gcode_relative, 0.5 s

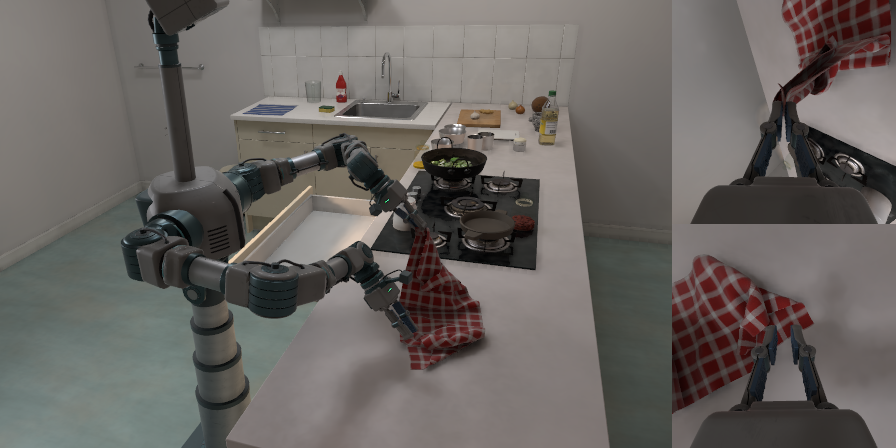R 580 -14 981, 63 -12 -76, -19 -98 0, 17. L 554 214 1159, 71 1 -70, -69 20 -70, 3. Base. Camera 823 -1125 1792, -32 85 -42, 94 34 -4

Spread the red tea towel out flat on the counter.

T1 G91 G1 X4.5 Y50.6 Z-8.4 A0.6 B4.9 C-14.9 S28.1
T2 G91 G1 X0.1 Y1.0 Z-0.2 A0.0 B0.0 C0.0 S5.1
